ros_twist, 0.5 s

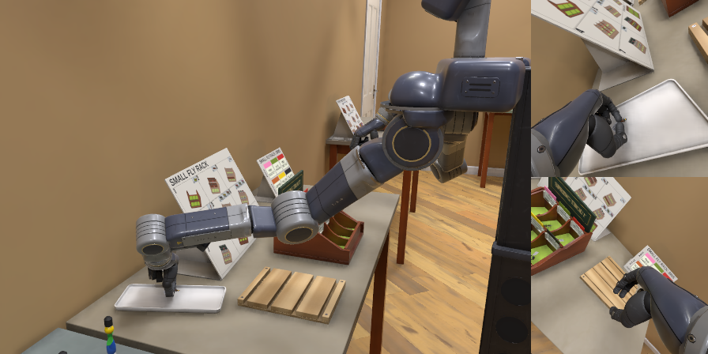R 416 -498 216, 0 1 -100, 91 42 0, 24, tips 15 27 124, 24 66 125, 7 66 125, -10 40 66, -21 39 59. L 599 328 14, 2 -3 -100, -60 80 -4, 0, tips 17 -37 106, 19 -53 108, 7 -44 65, -10 -41 59, -21 -41 53. Base. Camera -114 1057 576, 50 -82 -26, -85 -52 0

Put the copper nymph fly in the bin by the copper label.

right_twist: {linear: {x: 0.000, y: 0.000, z: 0.000}, angular: {x: 0.00, y: 0.00, z: 0.00}}
right_gripper: {position: 0.024}
right_thumb: {thumb_x: 0.000, thumb_y: 0.000, thumb_z: 0.000}
right_index: {index_x: 0.000, index_y: 0.000, index_z: 0.000}
right_middle: {middle_x: 0.000, middle_y: 0.000, middle_z: 0.000}
right_ring: {ring_x: 0.000, ring_y: 0.000, ring_z: 0.000}
right_little: {little_x: 0.000, little_y: 0.000, little_z: 0.000}
left_twist: {linear: {x: -0.023, y: -0.043, z: 0.114}, angular: {x: 0.02, y: -0.02, z: 0.00}}
left_gripper: {position: 0.000}
left_thumb: {thumb_x: 0.000, thumb_y: 0.000, thumb_z: 0.000}
left_index: {index_x: 0.000, index_y: 0.000, index_z: 0.000}
left_middle: {middle_x: 0.000, middle_y: 0.000, middle_z: 0.000}
left_ring: {ring_x: 0.000, ring_y: 0.000, ring_z: 0.000}
left_little: {little_x: 0.000, little_y: 0.000, little_z: 0.000}
cmd_vel: {linear: {x: 0.000, y: 0.000}, angular: {z: 0.000}}
